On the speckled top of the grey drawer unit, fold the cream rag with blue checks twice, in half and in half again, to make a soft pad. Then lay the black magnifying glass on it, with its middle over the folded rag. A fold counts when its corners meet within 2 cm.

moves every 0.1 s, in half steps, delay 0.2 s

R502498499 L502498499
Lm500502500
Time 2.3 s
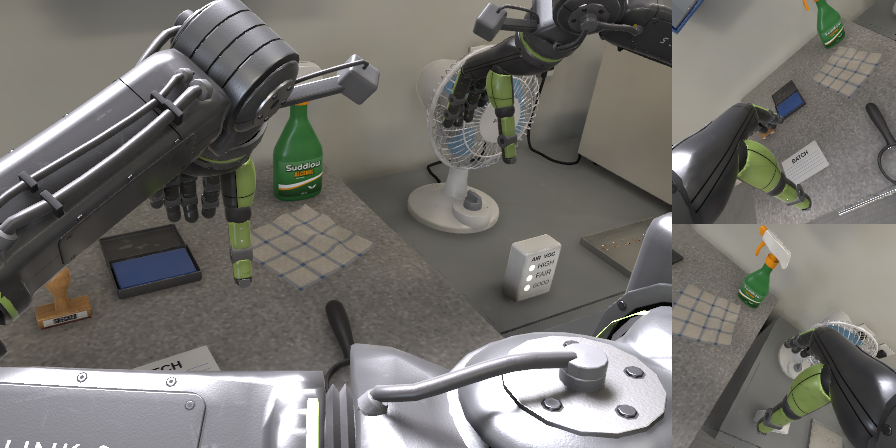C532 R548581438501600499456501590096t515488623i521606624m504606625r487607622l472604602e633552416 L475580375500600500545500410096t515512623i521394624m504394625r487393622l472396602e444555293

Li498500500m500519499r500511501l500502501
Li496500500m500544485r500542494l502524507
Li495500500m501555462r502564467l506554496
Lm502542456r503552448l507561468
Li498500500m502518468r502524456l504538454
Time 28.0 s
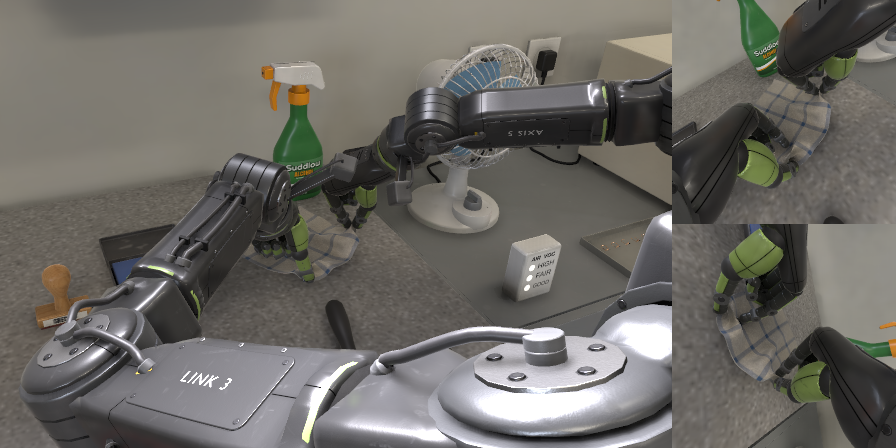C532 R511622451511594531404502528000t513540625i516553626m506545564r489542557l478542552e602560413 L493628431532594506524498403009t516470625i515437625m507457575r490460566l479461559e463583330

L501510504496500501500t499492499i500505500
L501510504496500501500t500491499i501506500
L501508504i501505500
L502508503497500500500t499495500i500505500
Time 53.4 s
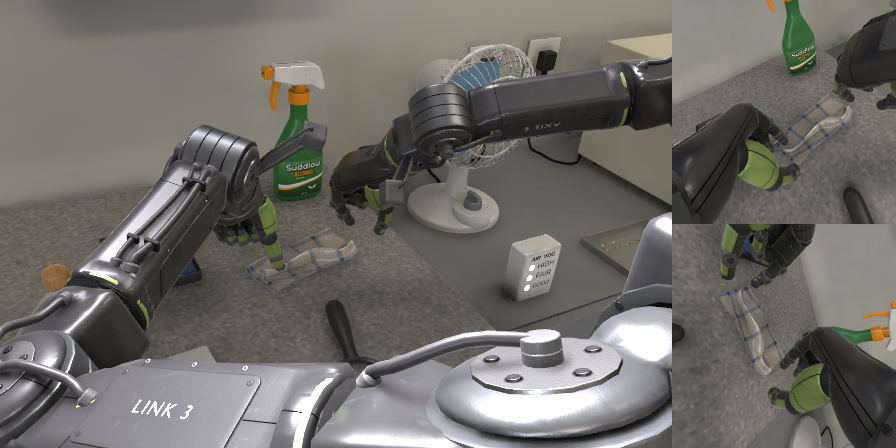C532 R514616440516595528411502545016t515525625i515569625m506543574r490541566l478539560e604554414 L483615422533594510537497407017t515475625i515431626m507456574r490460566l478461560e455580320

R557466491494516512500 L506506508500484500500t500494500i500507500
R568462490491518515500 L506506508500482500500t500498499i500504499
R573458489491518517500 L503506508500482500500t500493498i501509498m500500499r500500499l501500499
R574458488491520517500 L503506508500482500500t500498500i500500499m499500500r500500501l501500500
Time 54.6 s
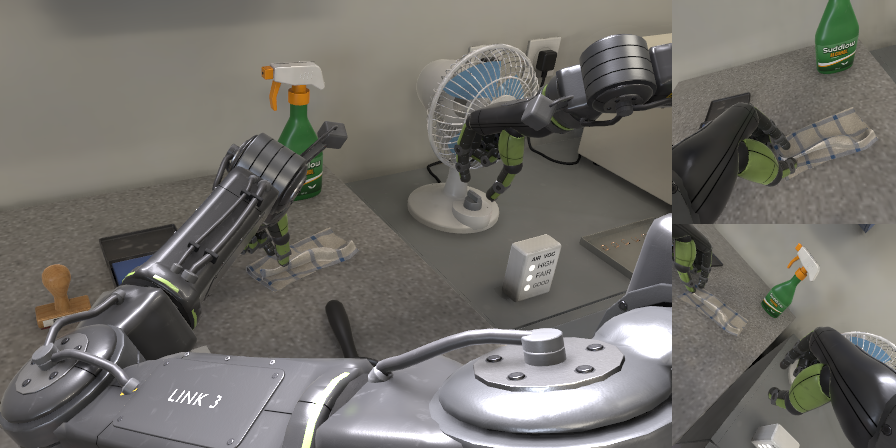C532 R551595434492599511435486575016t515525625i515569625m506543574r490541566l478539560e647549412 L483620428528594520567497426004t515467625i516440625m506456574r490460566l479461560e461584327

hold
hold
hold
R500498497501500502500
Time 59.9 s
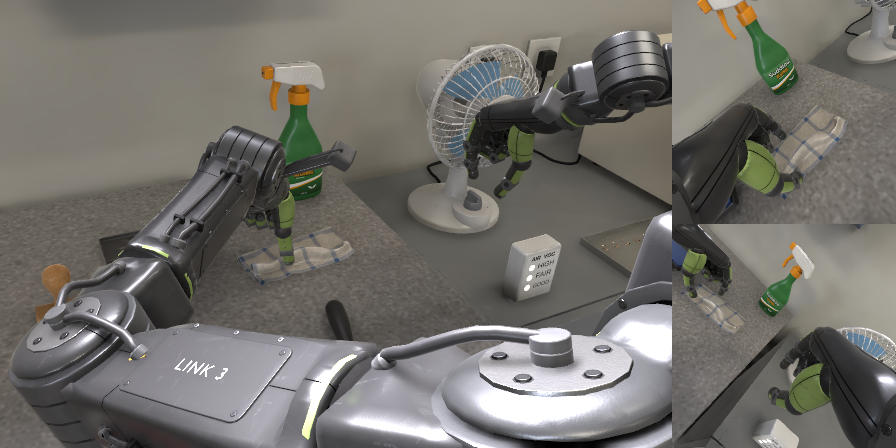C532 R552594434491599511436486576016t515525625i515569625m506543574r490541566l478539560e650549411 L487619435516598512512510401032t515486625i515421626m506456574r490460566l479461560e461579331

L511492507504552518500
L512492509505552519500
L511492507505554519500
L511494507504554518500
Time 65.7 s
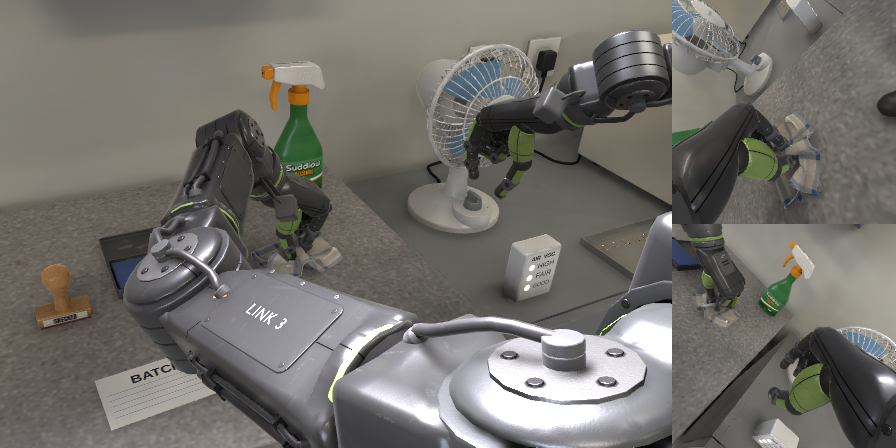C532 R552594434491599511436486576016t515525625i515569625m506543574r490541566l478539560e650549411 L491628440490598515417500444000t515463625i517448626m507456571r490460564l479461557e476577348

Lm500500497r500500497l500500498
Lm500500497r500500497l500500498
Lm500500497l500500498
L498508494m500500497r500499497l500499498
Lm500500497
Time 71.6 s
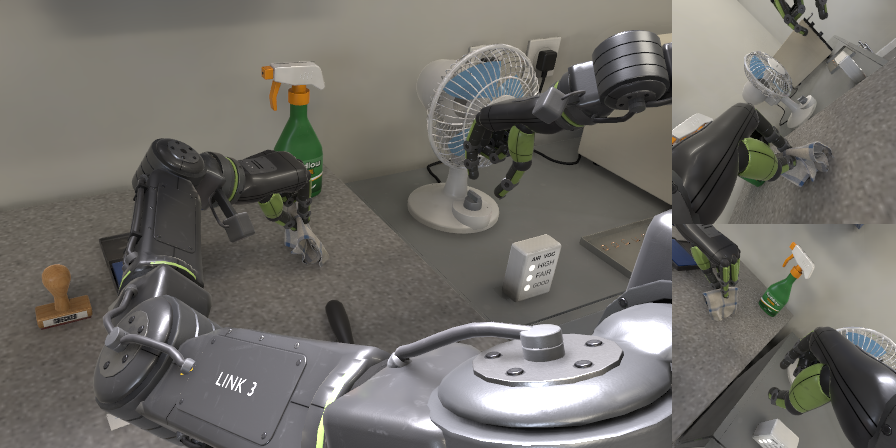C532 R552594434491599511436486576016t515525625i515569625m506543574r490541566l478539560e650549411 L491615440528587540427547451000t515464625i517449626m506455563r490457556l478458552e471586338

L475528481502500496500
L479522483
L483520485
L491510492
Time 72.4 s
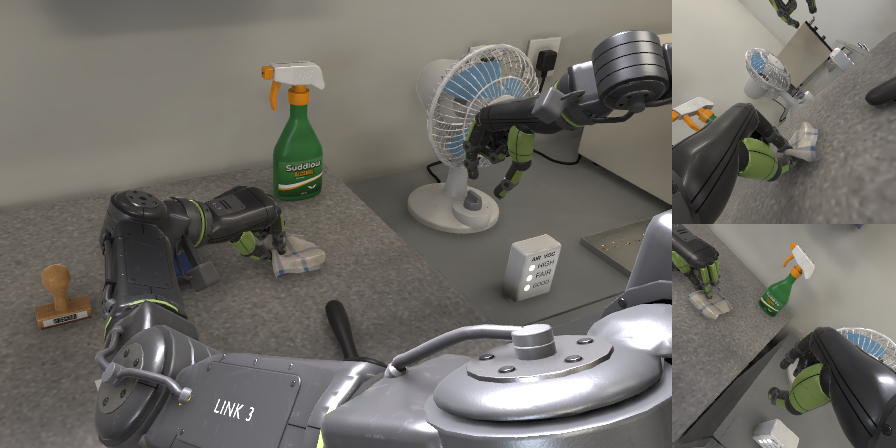C532 R552594434491599511436486576016t515525625i515569625m506543574r490541566l478539560e650549411 L483625435534584543430553452000t515464625i517449626m506455563r490457556l478458552e472591335

hold
Lr500500501
Lt501492497i500506498m500501502r500501502l501501501
Lt501499499i499496500m500501507r500501504l501501502
Lt500505499i498489500m500501509r500501505l500501505
Lt500506500i498487500m500500506r500501504l500501504
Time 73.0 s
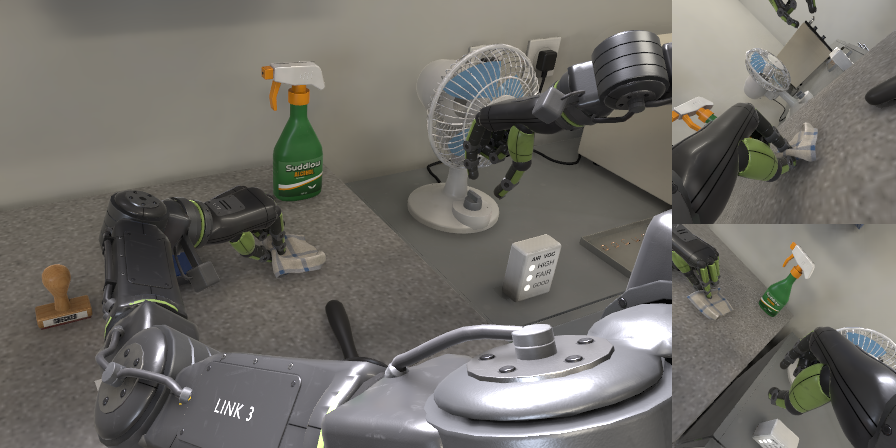C532 R552594434491599511436486576016t515525625i515569625m506543574r490541566l478539560e650549411 L483625435533584543430553452000t514464625i517449625m506456565r490458558l478459552e472591335

Lt500506500i498488499m500500505
Lt500503500i499494499m500500502r500500502l500500502
Li500499500r500500502
Lr500500502
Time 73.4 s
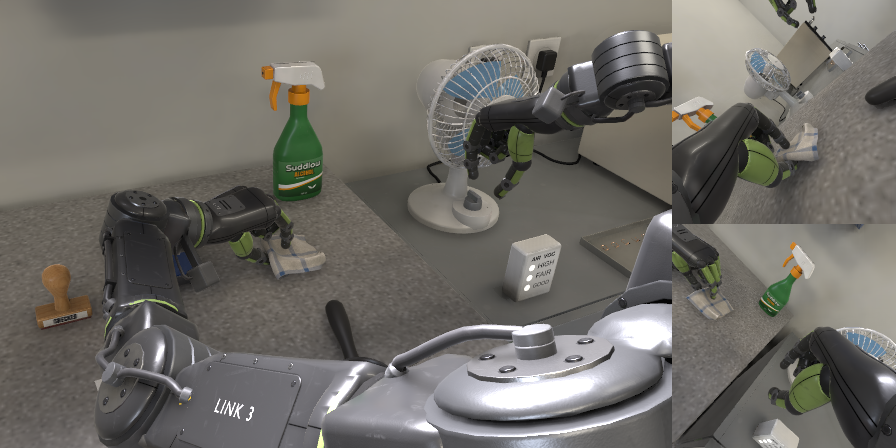C532 R552594434491599511436486576016t515525625i515569625m506543574r490541566l478539560e650549411 L483625435533584543430553452008t515470625i515437625m506456573r490459562l478460556e472591335

Lr500500502l501500501
hold
L502496496r500501501
L501492494r500501501l500501501
L494482489e488494491
L489470483e479492483
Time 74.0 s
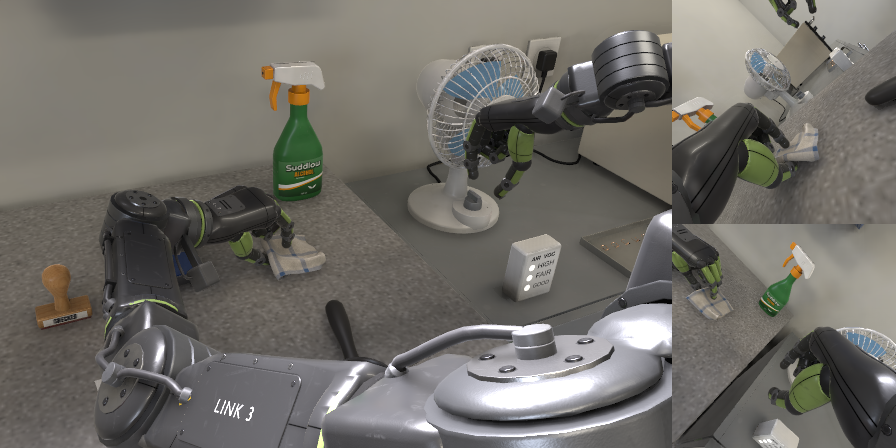C532 R552594434491599511436486576016t515525625i515569625m506543574r490541566l478539560e650549411 L483625435533584543430553452009t515470624i515437625m506456574r490459565l479460558e472591335

L492462476500502500500e477490480
L496460472498504504500
L513458467490508510500
L532456463484516518500
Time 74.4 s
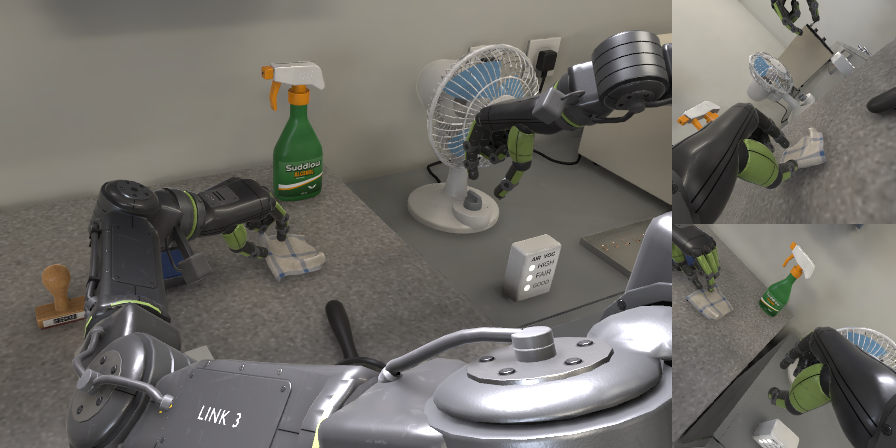C532 R552594434491599510436486576016t515525625i515569625m506543574r490541566l478539560e650549411 L482620432533584543429552453009t515470624i515437625m506456574r490460566l478461559e467590331

L544454458480520523500
L546458459478520524500
L539466465482516519500
L529474475488512514500
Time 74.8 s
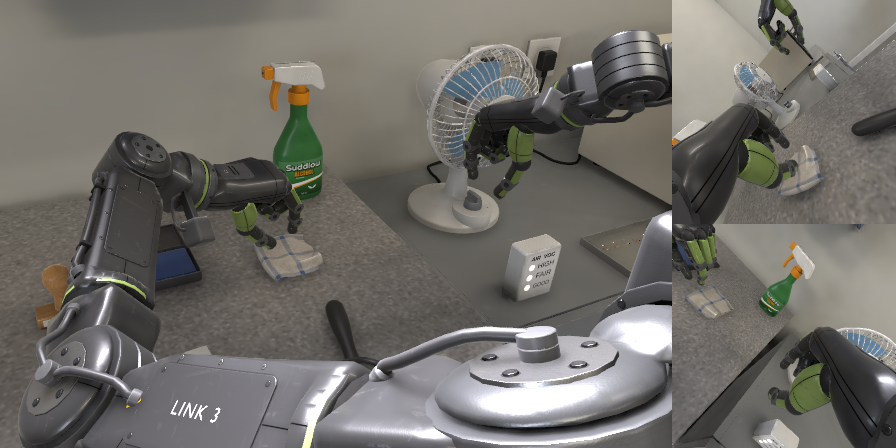C532 R552594434491599511436486576016t515525625i515569625m506543574r490541566l478539560e650549411 L487611424526591531419538456009t515470624i515437625m506456574r490460566l478461559e462584328

L516486485493508508500
L505494494
hold
L500496497500500500500
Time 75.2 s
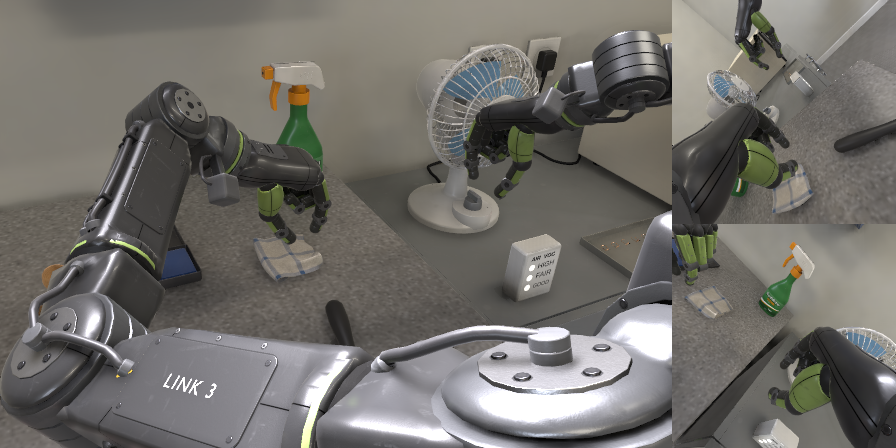C532 R552594434491599511436486576016t515525625i515569625m506543574r490541566l478539560e650549411 L493605419518596520411524460009t515470624i515437625m506456574r490460566l478461559e461579330

hold
hold
R495504504506496505500
R488512514513492513500
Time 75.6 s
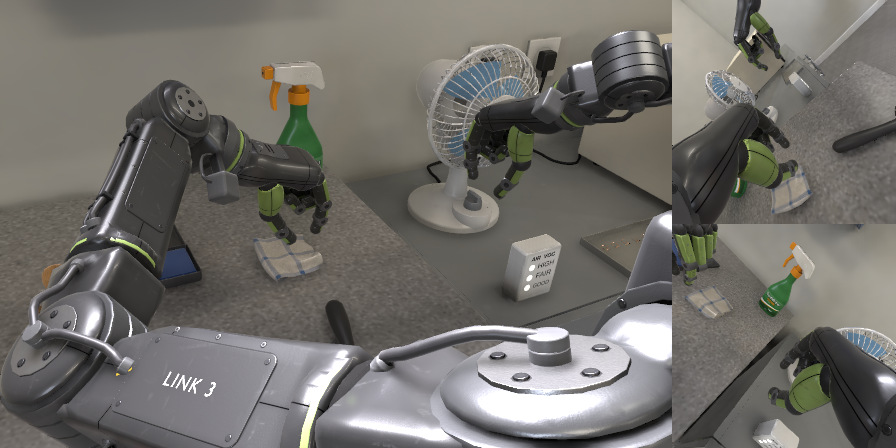C532 R552594434491599511436486576016t515525625i515569625m506543574r490541566l478539560e650549411 L493605419518597519411524461009t515470624i515437625m506456574r490460566l478461559e461579330

R481522525518488519500
R475528532524484524500
R471532535529480528500
R469532535529478531500
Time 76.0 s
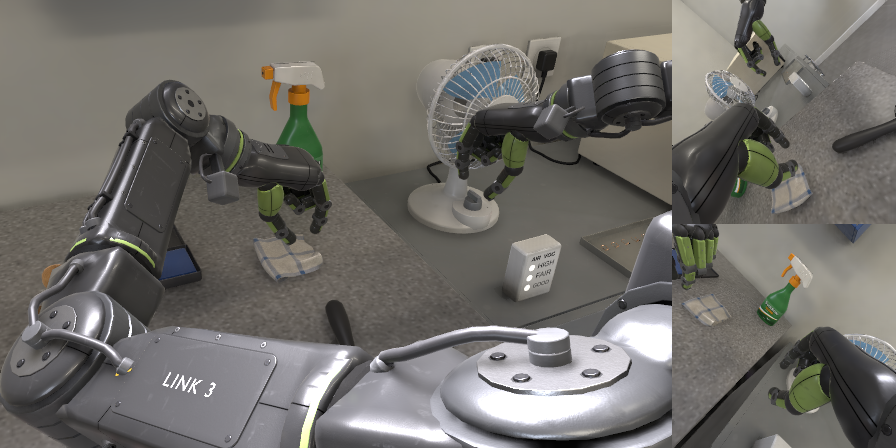C532 R549597437482597518434475570016t515525625i515569625m506543574r490541566l478539560e652553410 L493605418518597519411524461009t515470624i515437625m506456574r490460566l478461559e461579330

R474528528525482526500e505594481
R480520520520486520500e498624468
R488518520515490516500e494624459
R488518524516490518500e488606459
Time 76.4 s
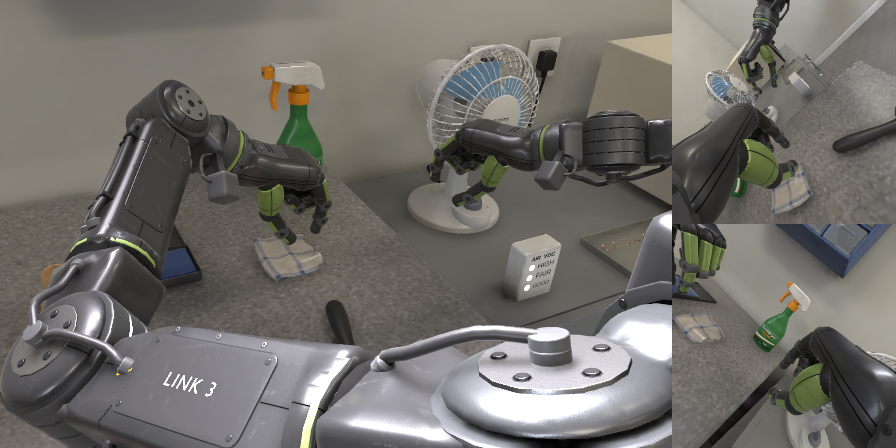C532 R542603444462587530432451554016t515525625i515569625m506543574r490541566l478539560e654568408 L493605419518597519411524461009t515470624i515437625m506456574r490460566l478461559e461579330

R484524528522488521500e478592459
R478528530523486523500e470576465
R480526526519486521500e472552477
R486518518515490516500e476532488
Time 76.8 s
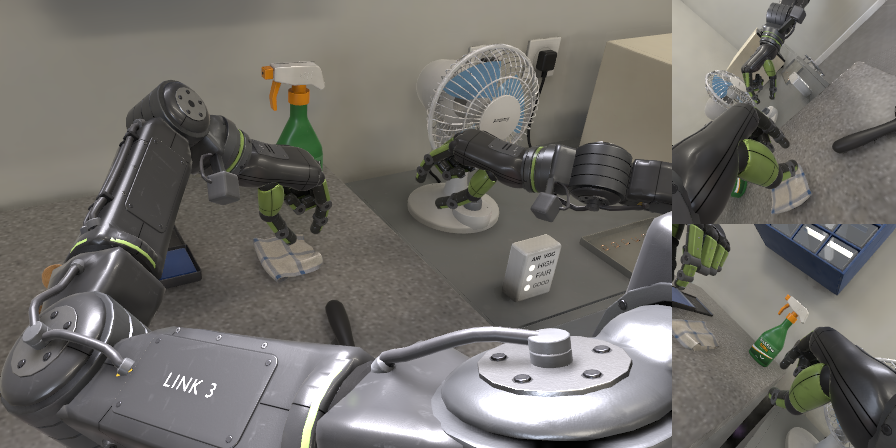C532 R537608450446575538435434539016t515525625i515569625m506543574r490541566l478539560e652591399 L493605418518597519411524461009t515470624i515437625m506456574r490460566l478461559e461579330

R493506508e486516495
hold
hold
hold
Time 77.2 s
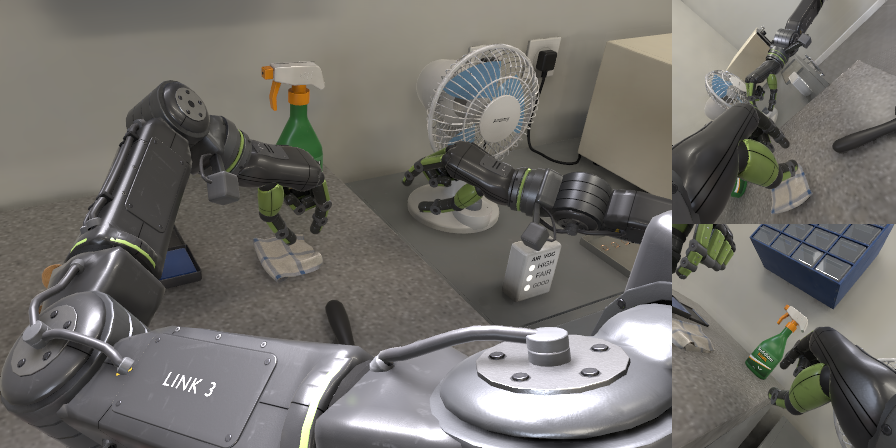C532 R534612455435564540441424526016t515525625i515569625m506543574r490541566l478539560e647598396 L493605419518597519411524461009t515470624i515437625m506456574r490460566l478461559e461579330

hold
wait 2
R499498498
hold
hold
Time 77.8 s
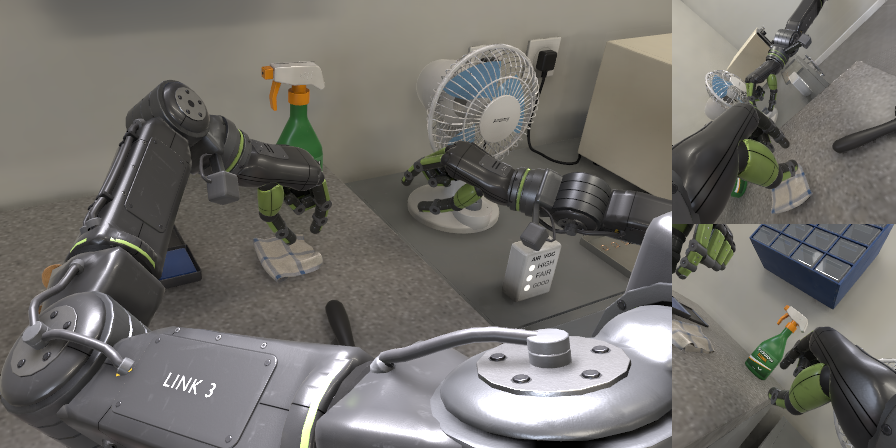C532 R534612455435564541441424527016t515525625i515569625m506543574r490541566l478539560e647599396 L493605419518597519411524461009t515470624i515437625m506456574r490460566l478461559e461579330

hold
L492508509499498506500t500503500i499497500
L479518522499496508500
L470524533500494513500i500497500
L464530538498494517500i500499500
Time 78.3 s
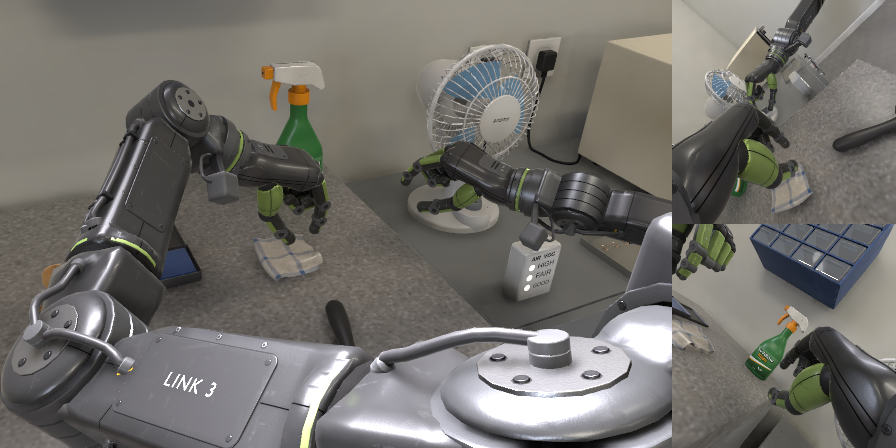C532 R533612455435564541441424527016t515525625i515569625m506543574r490541566l478539560e647599396 L492606419516597519411522460009t515471624i515436625m506456574r490460566l478461559e461579331

L462532540498494520500
L464532538499494518500
R500496497 L469524532500494516500
L479516522500496510500
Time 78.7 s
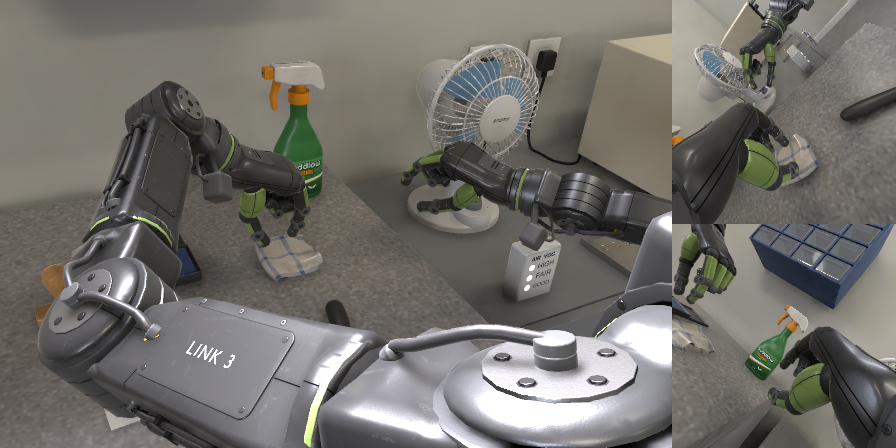C532 R533612455435564541441424527016t515525625i515569625m506543574r490541566l478539560e647599396 L485612426506598518411514456013t515473624i515434625m506456574r490460566l478461559e465576338

L489506509
L497502500500498503500
L500498497
hold
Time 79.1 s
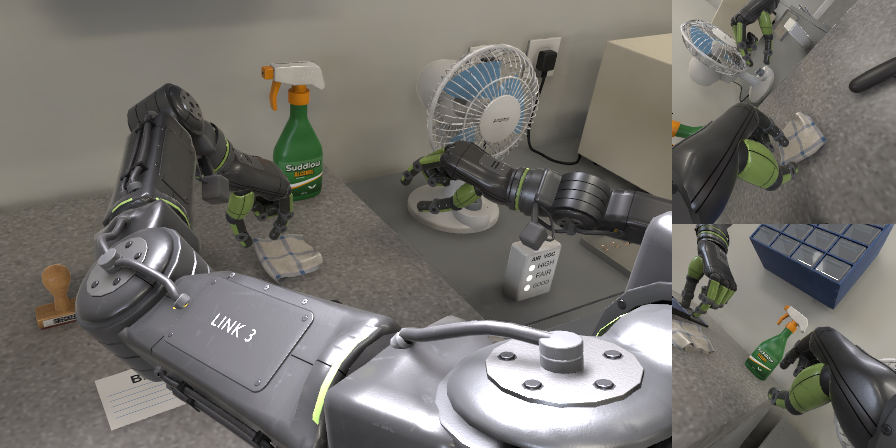C532 R533612455435564541441424527016t515525625i515569625m506543574r490541566l478539560e647599396 L478618433496598517412505454013t515473624i515434625m506456574r490460566l478461559e469574343

hold
L502508496
L503518495
L503522495
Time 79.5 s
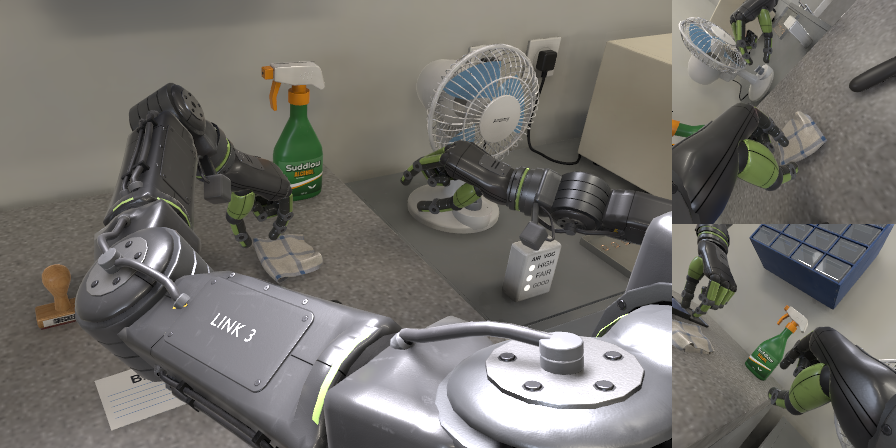C532 R533612455435564541441424527016t515525625i515569625m506543574r490541566l478539560e647599396 L478618433495598517412504453013t515473624i515434625m506456574r490460566l478461559e469574343

L503522495
L503520495
L502518496
L500510497
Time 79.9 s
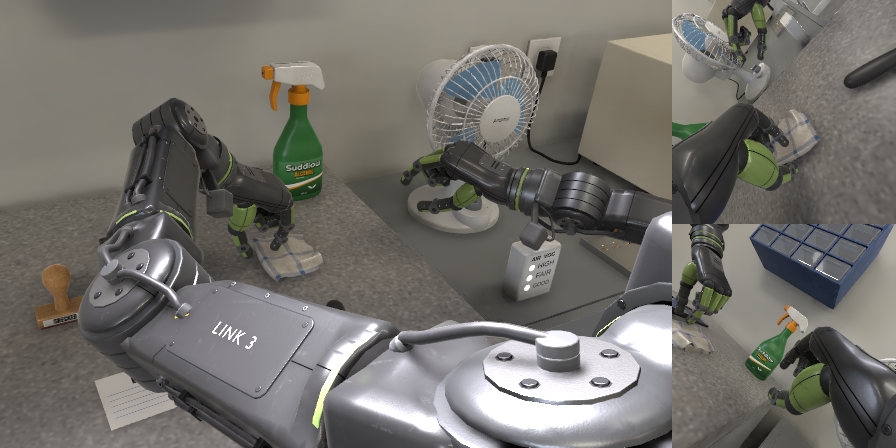C532 R533612455435564541441424527016t515525625i515569625m506543574r490541566l478539560e647598396 L479622432495598517412504453013t515473624i515434625m506456574r490460566l478461559e469577342

L502504499
L502502499
L499504498
L499504498
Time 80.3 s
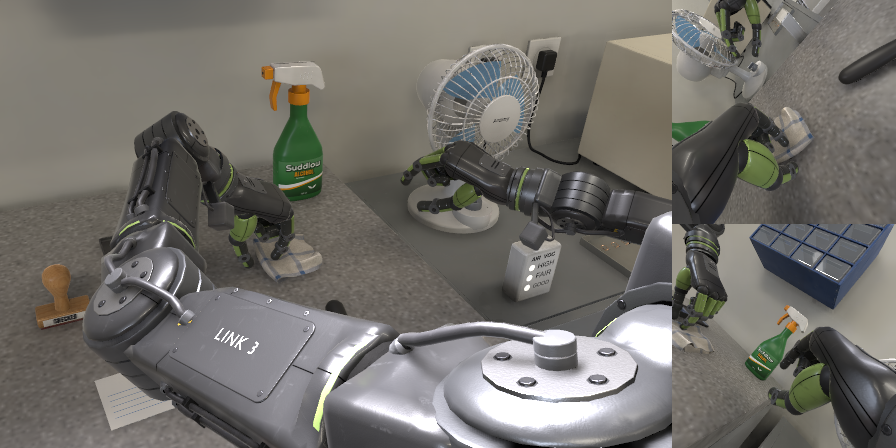C532 R533612455435564541441424527016t515525625i515569625m506543574r490541566l478539560e647599396 L479625432495598517412504453013t515473624i515434625m506456574r490460566l478461559e470578342

L502502499502500499500
L502502499
L500502497
L500502497
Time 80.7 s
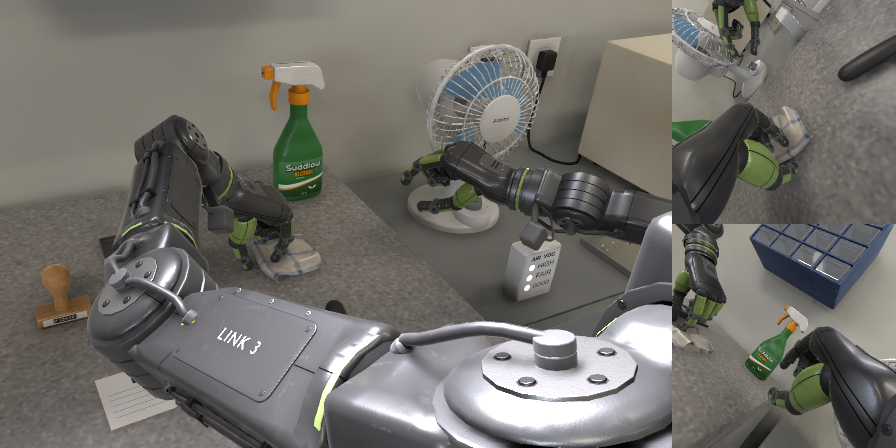C532 R533612455435564541441424527016t515525625i515569625m506543574r490541566l478539560e647599396 L479627433496598517412504453013t515473624i515434625m506456574r490460566l478461559e471578343

hold
hold
hold
hold
L502500499
